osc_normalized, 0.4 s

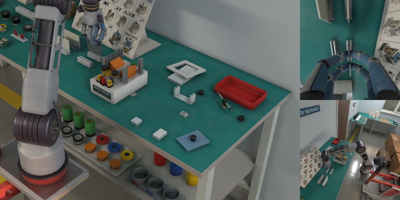R 841 267 87, 1 0 -100, 100 -1 1, 0, tips 18 -8 144, 18 6 144, -18 7 144, -18 -7 144. Base. Camera -389 -1053 1100, 62 51 -59, 64 -76 2

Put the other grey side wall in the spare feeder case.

[-0.027, -0.063, 0.374, 0.001, -0.002, 0.239, 1.00, 0.000, 0.000, 0.000, 0.000, 0.000, 0.000, 0.000, 0.000, 0.000, 0.000, 0.000, 0.000, 0.000, 0.000, 0.000]
